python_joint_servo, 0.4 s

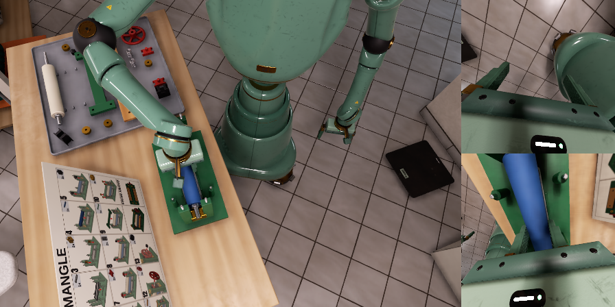R joints 82 36 -95 90 107 -92 56, 492 -181 940, 0 0 -100, 46 -89 0, 39. L joints -18 21 -19 55 30 -33 14, 75 344 521, 1 0 -100, 0 -100 0, 110. Torso joints 398. Base. Camera 793 -5 1765, -41 -7 -91, -17 99 1
right.servo_j([1.425, 0.620, -1.659, 1.575, 1.866, -1.614, 0.983])
right.gripper.move(0.039)
left.servo_j([-0.321, 0.359, -0.325, 0.965, 0.530, -0.567, 0.247])
left.gripper.move(0.110)
torso.move(0.398)
base.move(0.000, 0.000, 0.000)

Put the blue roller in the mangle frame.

right.servo_j([1.411, 0.613, -1.659, 1.564, 1.849, -1.600, 0.975])
right.gripper.move(0.000)
left.servo_j([-0.321, 0.359, -0.326, 0.963, 0.531, -0.565, 0.246])
base.move(0.000, 0.000, 0.001)
